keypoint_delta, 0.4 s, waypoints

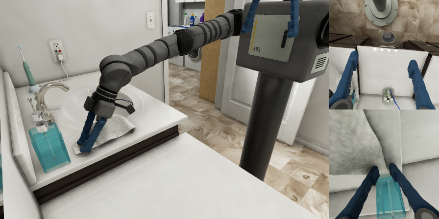R -262 380 487, -45 84 -29, 54 0 -84, 26. L 291 72 593, 0 100 0, 55 0 -83, 124. Camera 1301, -1 47 88, 100 3 0

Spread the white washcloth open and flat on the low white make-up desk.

R499503500497498498497498498 L500500500
